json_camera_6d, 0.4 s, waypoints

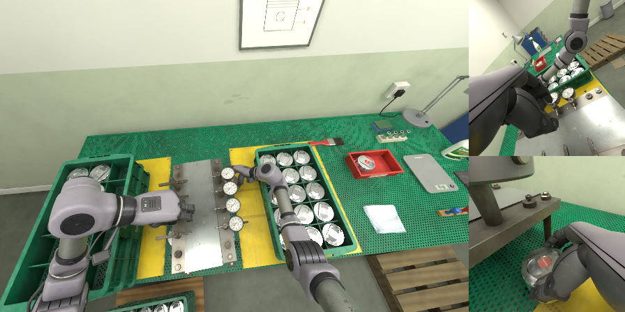R -20 127 827, -52 68 51, -51 -73 46, 76, tips 15 4 125, 25 95 125, 5 97 125, -15 91 121, -37 90 109. L -151 177 474, 17 48 86, -95 31 1, 28, tips 15 -26 125, 22 -69 125, 5 -68 125, -11 -40 66, -27 -38 59. Base. Head 0 58. Camera 829, 0 -53 -85
{"right": {"position": [-0.020, 0.127, 0.827], "rotation": [-0.684, 0.024, -0.729, -0.512, -0.728, 0.455], "gripper": 0.076, "thumb": [0.015, 0.004, 0.125], "index": [0.025, 0.095, 0.125], "middle": [0.005, 0.097, 0.125], "ring": [-0.015, 0.091, 0.121], "little": [-0.037, 0.090, 0.109]}, "left": {"position": [-0.151, 0.177, 0.474], "rotation": [0.263, 0.820, -0.508, -0.950, 0.312, 0.012], "gripper": 0.028, "thumb": [0.015, -0.026, 0.125], "index": [0.022, -0.069, 0.125], "middle": [0.005, -0.068, 0.125], "ring": [-0.011, -0.040, 0.066], "little": [-0.027, -0.038, 0.059]}, "base": [0.000, 0.000, 0.000], "head": [-0.002, 1.013]}

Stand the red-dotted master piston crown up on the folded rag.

{"right": {"position": [-0.012, 0.119, 0.817], "rotation": [-0.683, 0.023, -0.730, -0.512, -0.729, 0.455], "gripper": 0.061, "thumb": [0.019, 0.046, 0.117], "index": [0.023, 0.070, 0.125], "middle": [0.005, 0.083, 0.125], "ring": [-0.014, 0.083, 0.121], "little": [-0.037, 0.090, 0.109]}, "left": {"position": [-0.150, 0.177, 0.474], "rotation": [0.263, 0.820, -0.508, -0.950, 0.312, 0.012], "gripper": 0.028, "thumb": [0.015, -0.026, 0.124], "index": [0.023, -0.069, 0.125], "middle": [0.005, -0.068, 0.125], "ring": [-0.011, -0.040, 0.065], "little": [-0.027, -0.038, 0.059]}, "base": [0.000, 0.000, 0.000], "head": [0.001, 1.012]}
